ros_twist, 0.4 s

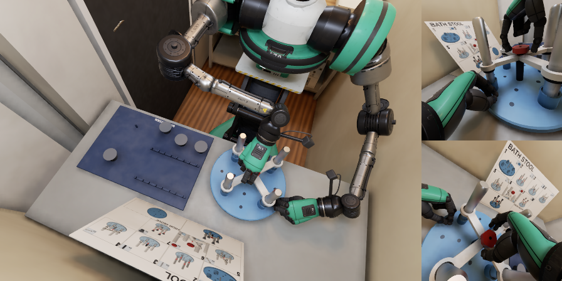R 442 82 132, -1 2 -100, 99 -14 -2, 58, tips 15 11 125, 24 83 126, 6 83 125, -10 40 66, -21 39 60. L 472 202 38, -13 -55 -83, -74 61 -29, 0, tips 16 -45 123, 23 -51 125, 6 -48 123, -10 -43 56, -22 -42 51. Base. Camera 715 36 804, -42 -17 -89, -43 90 2

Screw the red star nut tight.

right_twist: {linear: {x: -0.001, y: 0.002, z: 0.001}, angular: {x: 0.00, y: 0.00, z: 0.00}}
right_gripper: {position: 0.024}
right_thumb: {thumb_x: 0.000, thumb_y: 0.039, thumb_z: 0.000}
right_index: {index_x: 0.001, index_y: -0.043, index_z: 0.000}
right_middle: {middle_x: 0.000, middle_y: -0.044, middle_z: 0.001}
right_ring: {ring_x: 0.000, ring_y: 0.000, ring_z: 0.000}
right_little: {little_x: 0.000, little_y: 0.000, little_z: 0.000}
left_twist: {linear: {x: 0.000, y: 0.000, z: 0.000}, angular: {x: 0.00, y: 0.00, z: 0.00}}
left_gripper: {position: 0.000}
left_thumb: {thumb_x: 0.000, thumb_y: 0.000, thumb_z: 0.000}
left_index: {index_x: 0.000, index_y: 0.000, index_z: 0.000}
left_middle: {middle_x: 0.000, middle_y: 0.000, middle_z: 0.000}
left_ring: {ring_x: 0.000, ring_y: 0.000, ring_z: 0.000}
left_little: {little_x: 0.000, little_y: 0.000, little_z: 0.000}
cmd_vel: {linear: {x: 0.000, y: 0.000}, angular: {z: 0.000}}
